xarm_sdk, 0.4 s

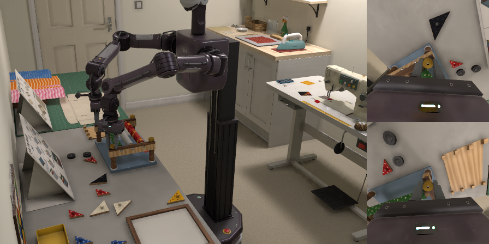R 561 -143 140, 0 0 -100, -28 -96 0, 27. L 557 157 140, 0 0 -100, 82 -58 0, 25. Base. Camera 934 1789 997, -37 -83 -41, -91 40 1
right.set_servo_cartesian([561.1, -143.5, 139.8, -180.0, -0.2, -16.1])
right.set_gripper_position(209)
left.set_servo_cartesian([557.2, 156.6, 140.2, -179.7, 0.0, 54.7])
left.set_gripper_position(196)
base.move(0.0, 0.0, 0.0)

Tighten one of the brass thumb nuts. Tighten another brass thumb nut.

right.set_servo_cartesian([559.0, -141.6, 138.9, -180.0, -0.1, -68.4])
right.set_gripper_position(0)
left.set_servo_cartesian([559.7, 156.4, 139.6, -180.1, -0.3, 3.5])
left.set_gripper_position(2)
base.move(0.0, 0.1, 0.0)
